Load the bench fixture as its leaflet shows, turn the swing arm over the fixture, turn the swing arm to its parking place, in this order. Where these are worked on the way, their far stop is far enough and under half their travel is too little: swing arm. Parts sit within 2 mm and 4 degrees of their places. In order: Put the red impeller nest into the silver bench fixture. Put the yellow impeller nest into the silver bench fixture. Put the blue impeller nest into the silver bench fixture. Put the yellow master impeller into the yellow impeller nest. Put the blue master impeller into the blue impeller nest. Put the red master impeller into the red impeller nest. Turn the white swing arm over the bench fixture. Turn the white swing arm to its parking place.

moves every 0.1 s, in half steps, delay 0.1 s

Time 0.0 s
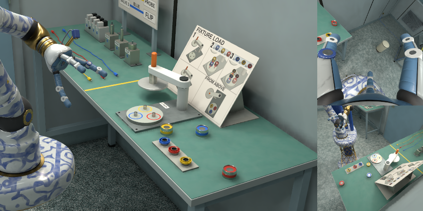C527 R452661596573543447440502420142t500418647i571541647m429541647e387606556

hold
B504503500
B512511500
B524522500
B533531500
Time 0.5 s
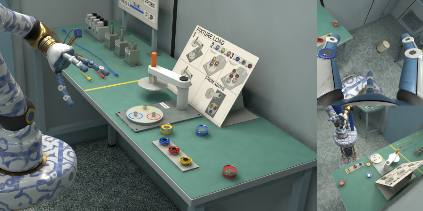C527 R455661599573543447440502420142t500418647i571541647m429541647e389607558

B538535500
B539535499
B536533499
B528526500
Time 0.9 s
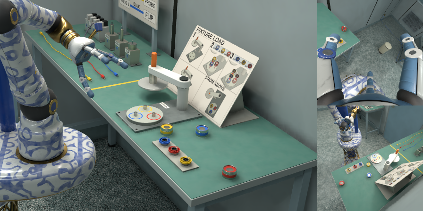C527 R469661616573543447440502420142t500418647i571541647m429541647e402606573

B517516500
hold
hold
hold
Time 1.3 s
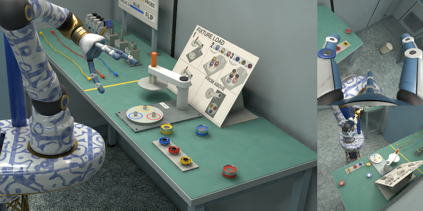C527 R474661622573543447440502420142t500418647i571541647m429541647e409606582

hold
R513506498514504499500t500502500i498499500m502499500
R522514495530510497500t500508500i493496500m507496500
R533522492545518495500t500512500i490494500m510494500
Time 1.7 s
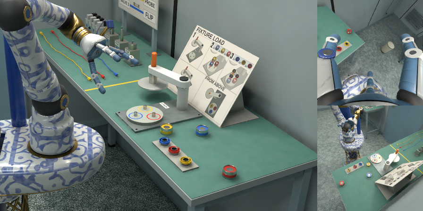C527 R476662622572546448438508422142t500419647i569540647m431540647e408607581

R541526494554524493500t500511500i491495500m509495500
R544526494560528489500t500508500i491495500m509495500
R543526491561532488500t500506500i491495500m509495500
R541524490558534488500t500505500i491495500m509495500
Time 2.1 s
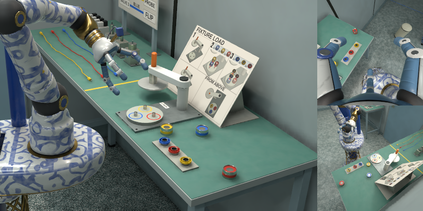C527 R484668620566561456427539444117t500433647i558533647m442533647e405608580

R542524492557536487500t500505500i491495500m509495500
R539526493555540486500t500507500i491495500m509494500
R536526494554544488500t500508500i491494500m509494500
R536524494554544488500t500508500i491494500m509494500
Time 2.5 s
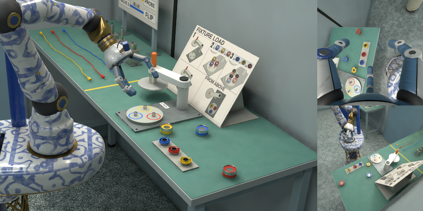C527 R492673619561571465422560486096t500440647i547527647m453527647e403608581

R536522494551546489500t500508500i490494500m510495500
R536522494549548488500t500508500i490494500m510494500e510490522
R536524494547548488500t500508500i495498500m505498500
R535524493546550490500t500509500i495498500m505497500
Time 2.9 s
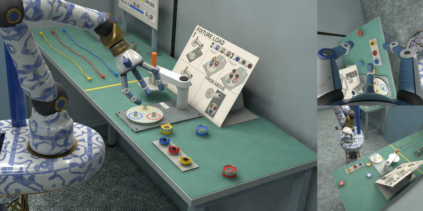C527 R500679618556578473431563536072t500450647i536520647m464520647e404606586

R535522493546552490500t500508500i499499500m501499500
R534520495544552489500t500505499i490494498m510494498
R534522495543552491500i499499499m501499499
R532522494541554490500t500503499i497498499m503498499
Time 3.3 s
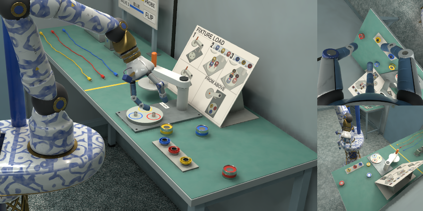C527 R507684616553582478456548576058t500459647i530517646m470517646e407603593

R532522494540554491500t500503500i503502500m497502500
R532522494540554491500
R534522495540556491500
R532522494539556493500
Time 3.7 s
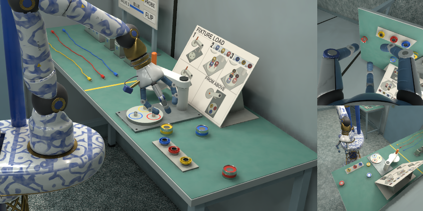C527 R514689615550585483494523597058t500462646i532518646m468518646e413601600

R532522494537556492500
R532522494536556494500
R532522494536558494500
R534522495536560494500
